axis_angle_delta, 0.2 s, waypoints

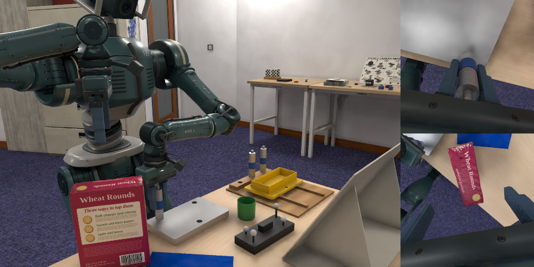R 350 -251 1072, 0 0 -100, 80 -60 0, 110. L 296 -68 806, 0 0 -100, 0 -100 0, 27. Base. Camera 992 -625 1249, -66 70 -26, 73 68 -3

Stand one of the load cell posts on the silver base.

right position: 0.0 0.0 0.0
left position: 0.0 0.0 0.0; rotation: -0.66 -0.75 0.07 0.1; gripper: 4.8
